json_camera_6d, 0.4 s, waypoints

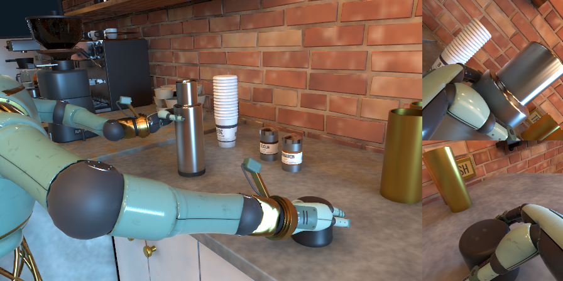R 181 133 592, 26 23 94, 96 4 -27, 81, tips 13 -10 103, 18 89 104, 3 90 105. L -55 -68 868, 93 -2 -37, -35 29 -89, 81, tips 13 10 103, 18 -89 104, 3 -89 105. Camera 1333, -4 -96 -29
{"right": {"position": [0.181, 0.133, 0.592], "rotation": [0.099, -0.972, 0.213, 0.961, 0.039, -0.273], "gripper": 0.081, "thumb": [0.013, -0.010, 0.103], "index": [0.018, 0.089, 0.104], "middle": [0.003, 0.090, 0.105]}, "left": {"position": [-0.055, -0.068, 0.868], "rotation": [-0.122, -0.958, -0.258, -0.352, 0.285, -0.891], "gripper": 0.081, "thumb": [0.013, 0.010, 0.103], "index": [0.018, -0.089, 0.104], "middle": [0.003, -0.089, 0.105]}}

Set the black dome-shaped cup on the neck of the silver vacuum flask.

{"right": {"position": [0.181, 0.133, 0.591], "rotation": [0.099, -0.972, 0.213, 0.961, 0.038, -0.274], "gripper": 0.078, "thumb": [0.013, -0.005, 0.104], "index": [0.018, 0.084, 0.105], "middle": [0.003, 0.085, 0.105]}, "left": {"position": [-0.055, -0.069, 0.868], "rotation": [-0.120, -0.959, -0.258, -0.353, 0.284, -0.892], "gripper": 0.077, "thumb": [0.013, 0.005, 0.104], "index": [0.018, -0.084, 0.105], "middle": [0.003, -0.084, 0.105]}}
